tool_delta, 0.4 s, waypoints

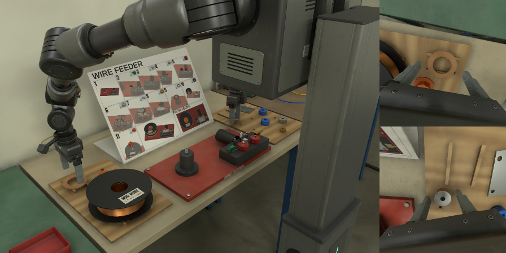R 197 699 1442, 0 100 0, 47 0 88, 62. L -400 673 980, 0 100 0, -66 0 75, 102. Base. Camera 731, -1 46 89, 100 1 0

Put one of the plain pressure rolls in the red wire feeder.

R500500500500500500459 L500500500
